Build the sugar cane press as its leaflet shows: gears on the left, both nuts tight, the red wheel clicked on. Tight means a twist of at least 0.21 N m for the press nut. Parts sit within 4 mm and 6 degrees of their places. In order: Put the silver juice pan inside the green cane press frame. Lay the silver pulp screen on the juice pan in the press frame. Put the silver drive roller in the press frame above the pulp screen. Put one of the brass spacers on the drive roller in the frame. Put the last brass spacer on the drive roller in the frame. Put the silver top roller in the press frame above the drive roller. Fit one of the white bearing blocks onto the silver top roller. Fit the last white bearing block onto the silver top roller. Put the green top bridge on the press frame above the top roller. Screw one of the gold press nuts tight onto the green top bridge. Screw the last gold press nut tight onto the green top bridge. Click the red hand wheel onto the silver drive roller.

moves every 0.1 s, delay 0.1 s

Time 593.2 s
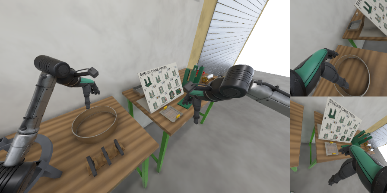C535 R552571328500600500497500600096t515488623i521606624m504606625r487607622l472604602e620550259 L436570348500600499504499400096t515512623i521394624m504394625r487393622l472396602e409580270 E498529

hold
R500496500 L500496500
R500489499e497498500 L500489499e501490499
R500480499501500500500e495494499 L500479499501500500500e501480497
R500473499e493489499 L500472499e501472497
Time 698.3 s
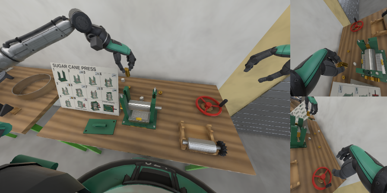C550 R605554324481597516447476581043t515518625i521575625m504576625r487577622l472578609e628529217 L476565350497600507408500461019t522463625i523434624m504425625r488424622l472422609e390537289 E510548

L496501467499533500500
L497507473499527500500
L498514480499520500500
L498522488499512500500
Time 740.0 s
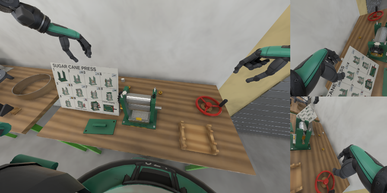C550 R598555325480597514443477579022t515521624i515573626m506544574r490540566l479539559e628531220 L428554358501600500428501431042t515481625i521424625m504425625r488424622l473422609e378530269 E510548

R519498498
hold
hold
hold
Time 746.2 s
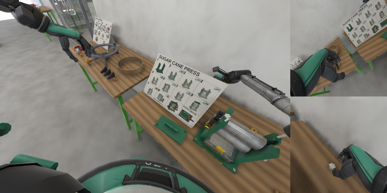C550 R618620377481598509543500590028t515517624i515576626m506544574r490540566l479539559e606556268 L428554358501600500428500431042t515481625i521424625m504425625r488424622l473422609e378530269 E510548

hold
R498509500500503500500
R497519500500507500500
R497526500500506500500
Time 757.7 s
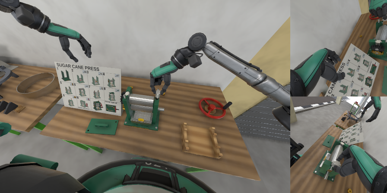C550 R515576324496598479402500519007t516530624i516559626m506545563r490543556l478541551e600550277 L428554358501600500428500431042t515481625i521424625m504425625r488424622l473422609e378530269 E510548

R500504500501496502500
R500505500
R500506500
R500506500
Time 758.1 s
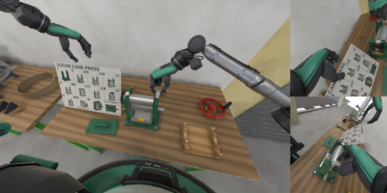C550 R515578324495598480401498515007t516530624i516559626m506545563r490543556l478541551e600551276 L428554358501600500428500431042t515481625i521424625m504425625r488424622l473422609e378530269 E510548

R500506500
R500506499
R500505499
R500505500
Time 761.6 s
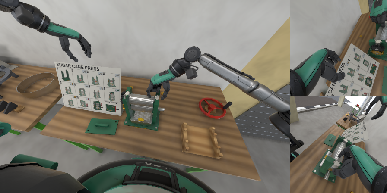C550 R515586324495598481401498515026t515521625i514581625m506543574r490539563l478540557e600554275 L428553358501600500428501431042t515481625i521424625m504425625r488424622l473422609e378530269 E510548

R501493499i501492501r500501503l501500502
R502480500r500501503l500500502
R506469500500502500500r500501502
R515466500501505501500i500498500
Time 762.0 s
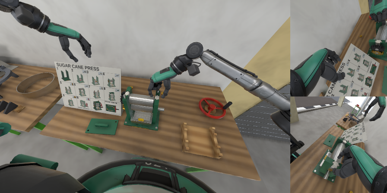C550 R516581324495598481401498516022t515522625i515574626m506544574r490540566l479539559e600553275 L428553358501600500428500431042t515481625i521424625m504425625r488424622l473422609e378530269 E510548

R529469500502508502500
R543476500502511502500r500500499
R555482500503514502500
R563485500503517503500e537489454
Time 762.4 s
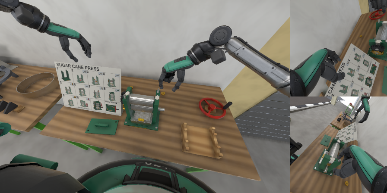C550 R528570324491598484404495528022t515522625i515573626m506544574r490540566l478539559e608549270 L428554358501600500428501431042t515481625i521424625m504425625r488424622l473422609e378530269 E510548

R566486499503518503500e535486449
R567486499504518503500
R566486499504518502500
R566486499504518502500
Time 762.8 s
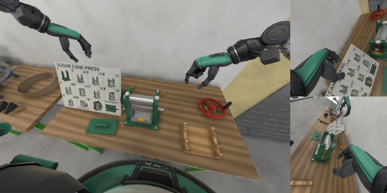C550 R554564324483598494414489550022t515522625i515573626m506544574r490540566l478539559e622544250 L428554358501600500428501431042t515481625i521424625m504425625r488424622l473422609e378530269 E510548

R566486499504517501500
R567487499505517501500
R566486499505518501500
R565486499505518501500
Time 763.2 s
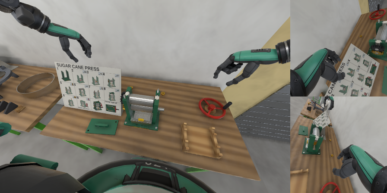C550 R581559323481598505429483569022t515522625i515573626m506544574r490540566l478539559e628537230 L428554358501600500428501431042t515481625i521424625m504425625r488424622l473422609e378530269 E510548

R559488499504516500500
R548490499503513500500
R532493500502509500500
R515497500
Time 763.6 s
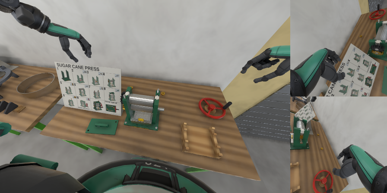C550 R603554323481597514445478581022t515522625i515573626m506544574r490540566l478539559e628530218 L428554358501600500428501431042t515481625i521424625m504425625r488424622l473422609e378530270 E510548

hold
R500500500
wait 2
Lt500503500i500496501m500499500r500501500
Lt499512501i501489502m500492501r500511496l501505499
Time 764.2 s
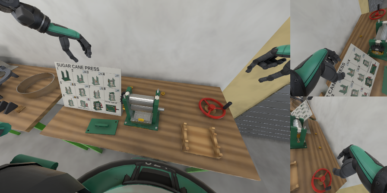C550 R605553323482597515447478582022t515522625i515573626m506544574r490540566l478539559e628529217 L428554358501600500428501431042t515481625i521424625m504425625r488424622l473422609e378530269 E510548

Lt500522501i502478501m501481502r501530478l503522492
Lt500524499i502478499m502473500r502534459l506538473
Lt500520497i502481497m502477499r503524454l505533458
Lt500511497r502508466l502517461
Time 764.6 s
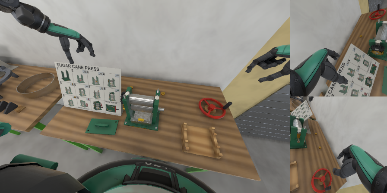C550 R605553323482597515447478582022t515522625i515573626m506544574r490540566l478539559e628529217 L428554358501600500428501431087t515504625i523401626m505403627r489457591l477453593e378530269 E510548

Ll501503479
Ll500499491
L500500499500501500500t500493502i500502501m500502500r500499498l501499496
L501506495501507500500t500487502i500507501m500507500
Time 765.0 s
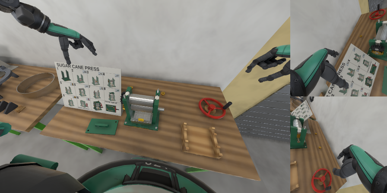C550 R605553323482597515447478582022t515522625i515573626m506544574r490540566l478539559e628529217 L428554358501600500428501431096t515512623i524394624m506394626r491460567l478462562e378530269 E510548

L502514489501515500500t500484501i500511501m500511500
L502523483502524500500t500488500i500512500m500511500
L503528478502531500500t500491500i500511500m500511500
L503531476502535500500t500490500i500511500m500512500
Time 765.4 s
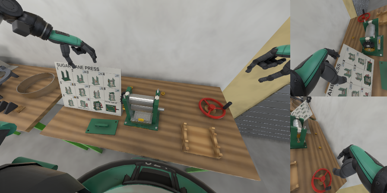C550 R605554323482597515447478582022t515522625i515573626m506544574r490540566l478539559e628529217 L428560353501600502413502450074t515495625i524407625m506405626r490460566l479461560e377530267 E510548

L504532475502536500500t500493500i500512500m500512500
L504532476503536500500t500495500i500511500m500512500
L504533475503537500500t500497500i500505500m500505500
L504533475503537500500i500504500m500505500
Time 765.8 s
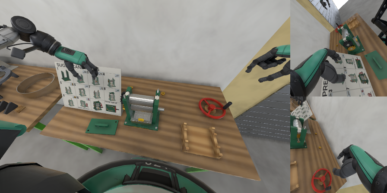C550 R605553323482597515447478582022t515522625i515573626m506544574r490540566l478539559e628529217 L430573344502600506400502498052t515487625i524421626m506420626r490460566l479461560e377531266 E510548

L504532475502536500500t500497500
L504532476502536499500t500497500
L503533476502536499500t500495499i500503499m500503499r500500499l500500499
L503533476502536498500t500499500i500501500m500501500r499500500
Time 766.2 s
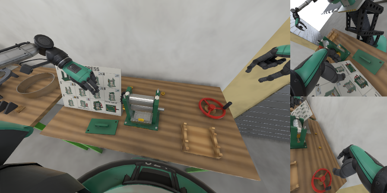C550 R605553323482597515447478582022t515522625i515573626m506544574r490540566l478539559e628529217 L432587334506600507412502547046t515484625i524423625m506423626r490460566l479461560e378534269 E510548

L503532476502536498500t500499500
L504532476502537498500
L504532476501536498500i500499500
L504532476501536498500
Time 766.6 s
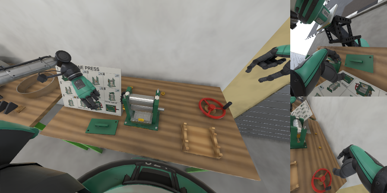C550 R605553323482597515447478582022t515522625i515573626m506544574r490540566l478539559e628529217 L433600324512599506446501584044t515483625i524424625m506424626r490460566l479461559e380538272 E510548

L503532476501536498500e505508509
L503529478502533498500
L503526481501529498500
L502525486501521498500
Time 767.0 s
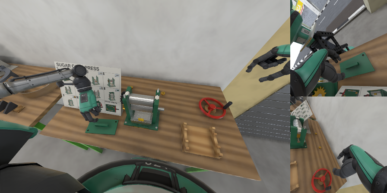C550 R605553323482597515447478582022t515522625i515573626m506544574r490540566l478539559e628529217 L435612314516599501491500600044t515483625i524423625m506424626r490460566l479461559e382541275 E510548

L501524492501513499500
L501516496
hold
hold
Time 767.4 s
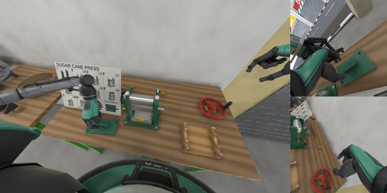C550 R605553323482597515447478582022t515522625i515573626m506544574r490540566l478539559e628529217 L435620311518598499508500600044t515483625i524423625m506424626r490460566l479461559e383545277 E510548

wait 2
L498510500
L497521500
L498529500
L500528500
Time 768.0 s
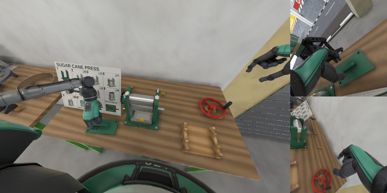C550 R605553323482597515447478582022t515522625i515573626m506544574r490540566l478539559e628529217 L435624311517598499507500600044t515483625i524423625m506424626r490460566l479461559e384546278 E510548

L500523500
L500516500500501500500
L500508500
hold
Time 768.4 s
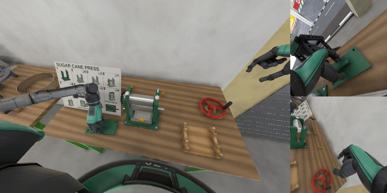C550 R605553323482597515447478582022t515522625i515573626m506544574r490540566l478539559e628529217 L434634311517598498508500600044t515483625i524423625m506424626r490460566l479461559e386550279 E510548

hold
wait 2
Lt500495500i500505500m500505500
hold
Lt500495500i500505500m500506500
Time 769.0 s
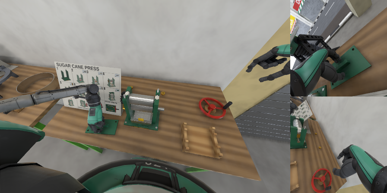C550 R605553323482597515447478582022t515522625i515573626m506544574r490540566l478539559e628529217 L435634311517598499508500600040t515481625i524426625m506426626r490460566l479461559e386550279 E510548

Lt500495500i500505500m500506500
Lt500496500i500505500m500506500
Lt500495500i500505500m500506500
Lt500495500i500505500m500506500
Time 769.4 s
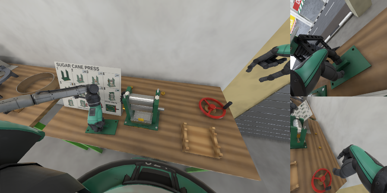C550 R605553323482597515447478582022t515522625i515573626m506544574r490540566l478539559e628529217 L435634311517598499508500600028t515475625i524432625m506433626r490460566l479461559e386550279 E510548

Lt500495500i500505500m500506500
Lt500495500i500505500m500506500
Lt500495500i500505500m500506500
Lt500495500i500505500m500501500
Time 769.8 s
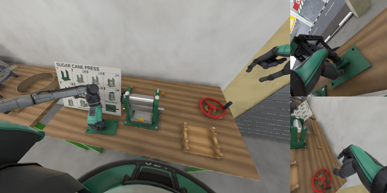C550 R605553323482597515447478582022t515522625i515573626m506544574r490540566l478539559e628529217 L435634311517598498508500600016t515469625i524438625m506440626r490460566l479461559e386550279 E510548

Lt500495500i500505500m500500499
L500500500t500499500i500506500
Lt500493498i499503499m500506498
Lt501483494i498508497m500511496r500500497l500500498
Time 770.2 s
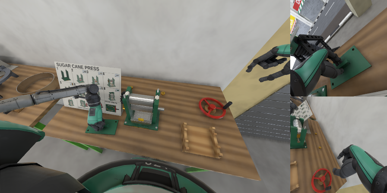C550 R605553323482597515447478582022t515522625i515573626m506544574r490540566l478539559e628529217 L435634311517598498508500600012t515467625i525441626m506440625r490460566l479461559e386550279 E510548

Lt503472488i497513494m499515494
Lt503471487i497514494m499514493l501500497
Li497514494m499515493r500500497l501499497
Lm499515493
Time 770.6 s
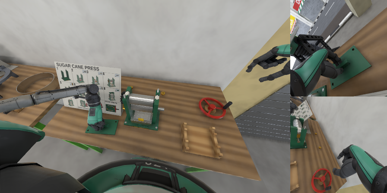C550 R605553323482597515447478582022t515522625i515573626m506544574r490540566l478539559e628529217 L435634311517598498508500600008t515465624i523442625m506442625r490460563l479461557e386550279 E510548

Lr500500497l501499498
Lr500499497l500500498
L500499500
L500495500r500499497l500500498
L500489500500499500500
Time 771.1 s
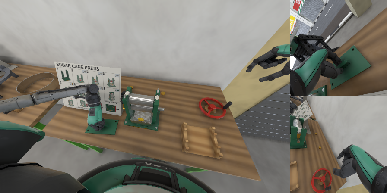C550 R605553323482597515447478582022t515522625i515573626m506544574r490540566l478539559e628529217 L435634311517598498508500600008t515465624i523442625m506442625r490459559l479460554e386550279 E510548

L501478501500498500500
L503467501500497500500t503472488r500499498l500499499
L506453501500492500500
L509444501500486500500
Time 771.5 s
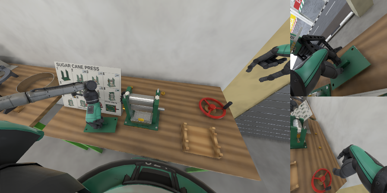C550 R605553323482597515447478582022t515522625i515573626m506544574r490540566l478539559e628529217 L435627311517598499506500600008t515465624i523442625m506442626r490459557l478460552e384547278 E510548

L512439502500483500500
L513439503500481500500
L513439503499481500500
L513439503499481500500
